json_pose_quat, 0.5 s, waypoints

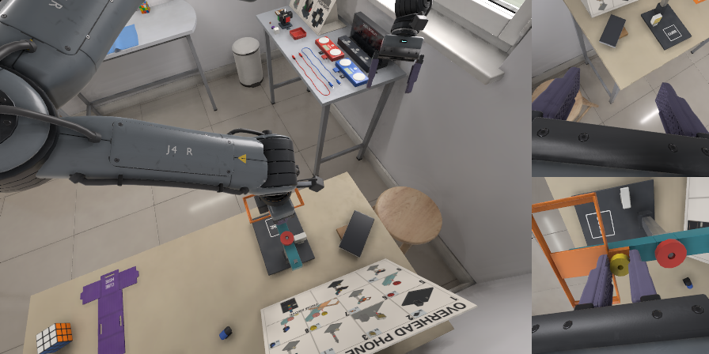R 269 -378 244, 0 0 -100, 77 -64 0, 24. L 374 82 334, 15 -71 -69, -98 -21 0, 94. Base. Camera 407 -561 818, -34 39 -86, 85 51 -10
{"right": {"position": [0.269, -0.378, 0.244], "rotation": [0.001, -0.906, -0.424, -0.002], "gripper": 0.024}, "left": {"position": [0.374, 0.082, 0.334], "rotation": [0.248, 0.713, -0.579, 0.308], "gripper": 0.094}, "base": [0.000, 0.000, 0.000]}

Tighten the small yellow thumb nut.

{"right": {"position": [0.268, -0.378, 0.244], "rotation": [0.001, -0.988, 0.155, 0.000], "gripper": 0.000}}
